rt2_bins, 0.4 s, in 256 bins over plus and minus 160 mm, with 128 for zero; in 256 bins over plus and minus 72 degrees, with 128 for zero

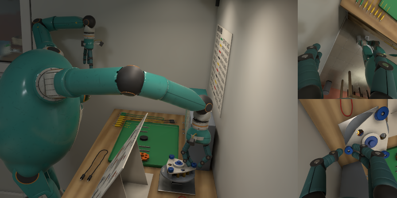R 508 -464 101, 0 0 -100, -71 70 0, 21, tips 0 -19 145, 12 20 147, -12 19 147. L 253 375 299, 0 0 -100, 0 -100 0, 126, tips 0 75 145, 12 -74 147, -12 -74 147. Base. Camera -59 -1386 691, 35 88 -31, 94 -34 7

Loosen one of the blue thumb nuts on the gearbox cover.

0 126 127 128 128 128 40 209 128 128 128 128 128 128 128 129 128 128 128 128 128 128 128 0 128 128 128 128 128 128 128 128 128 128 128 128
